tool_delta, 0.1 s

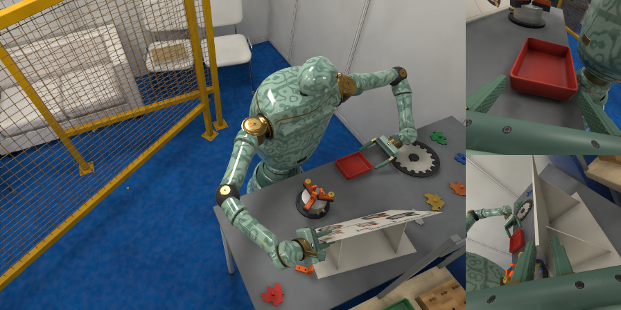R 283 1024 430, 82 37 43, 21 51 -84, 24. L 604 1211 906, -85 39 -35, -38 -1 92, 110. Base. Camera 2093, -4 79 62, 100 5 0

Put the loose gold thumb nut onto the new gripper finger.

R515501498500485500500 L500500500 B500500500
